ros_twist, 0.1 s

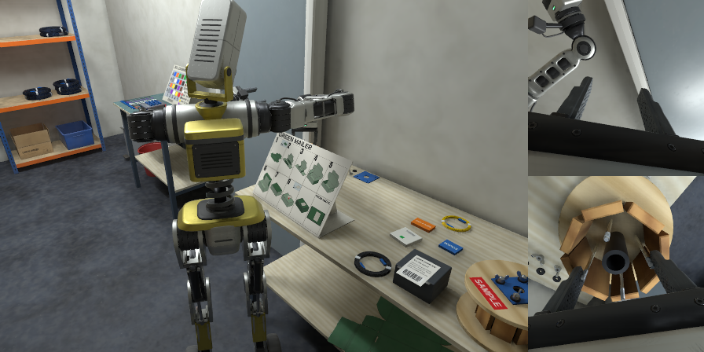R 447 -424 945, 0 0 -100, 21 98 0, 89. L 406 -206 1204, 50 -87 0, 71 41 57, 62. Base. Camera -1141 11 1620, 88 -13 -46, -16 -99 -2

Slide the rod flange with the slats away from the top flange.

right_twist: {linear: {x: -0.001, y: 0.007, z: 0.018}, angular: {x: 0.00, y: 0.00, z: 0.00}}
right_gripper: {position: 0.079}
left_twist: {linear: {x: 0.000, y: 0.000, z: 0.000}, angular: {x: 0.00, y: 0.00, z: 0.00}}
left_gripper: {position: 0.062}
cmd_vel: {linear: {x: 0.000, y: 0.000}, angular: {z: 0.00}}
